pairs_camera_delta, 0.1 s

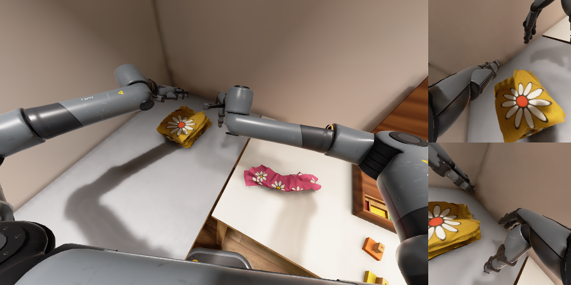R 24 -122 665, -15 46 88, -2 -89 46, 94, tips 17 -8 123, 29 102 125, 6 102 125, -18 102 121. L -175 -138 679, 4 59 81, -44 73 -52, 28, tips 58 -103 74, 33 -143 96, 6 -153 101, -22 -144 97. Base. Camera 1371, 0 -63 -78

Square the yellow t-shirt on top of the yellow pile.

R: position x=+0 y=+0 z=+0 grip=+1 thumb thumb_x=+0 thumb_y=+0 thumb_z=+0 index index_x=+0 index_y=+0 index_z=+0 middle middle_x=+0 middle_y=+0 middle_z=+0 ring ring_x=+0 ring_y=+1 ring_z=+0 | L: position x=+0 y=+0 z=+0 grip=+5 thumb thumb_x=+17 thumb_y=+20 thumb_z=+13 index index_x=-1 index_y=+9 index_z=+10 middle middle_x=+0 middle_y=+7 middle_z=+7 ring ring_x=+1 ring_y=+2 ring_z=+4 | base forward=+0 left=+0 turn_left=+0.0
